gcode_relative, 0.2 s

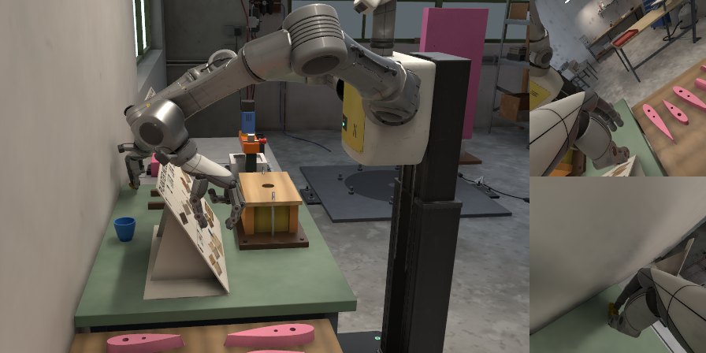R 778 -359 830, 0 0 -100, 40 -92 0, 2, tips 16 38 134, 17 65 135, 7 47 74, -11 44 66. L 527 410 1003, 0 0 -100, 100 3 0, 36, tips 14 -25 134, 25 -77 136, 7 -77 135, -11 -44 71. Base. Camera 564 1466 1448, -12 -94 -31, -99 13 1

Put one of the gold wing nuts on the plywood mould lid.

T1 G91 G1 X-29.1 Y14.9 Z21.7 A0.0 B-0.1 C-5.5 S0.0
T1 M100 (thumb) 0.9 1.7 0.2
T1 M100 (middle) 0.0 0.1 -1.2
T1 M100 (ring) 0.0 1.0 -1.9
T2 G91 G1 X0.0 Y-0.3 Z0.1 A0.0 B0.0 C0.0 S37.0
